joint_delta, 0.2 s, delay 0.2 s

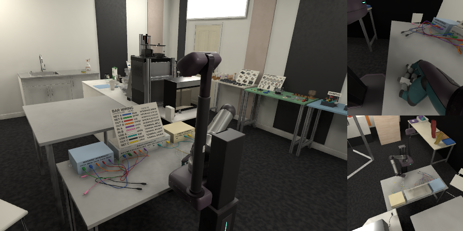R joints 74 62 35 108 -5 55 -96, 288 -128 -3, -42 20 -88, 42 91 0, 4, tips 18 32 107, 18 59 108, 6 44 69, -10 40 61, -21 40 55. Torso joints 704. Base. Camera -656 796 901, 73 -59 -34, -62 -78 4

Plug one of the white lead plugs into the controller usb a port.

R504488505507504505502496t501506497i502492496m500500495r500501495l500502497 B500500500
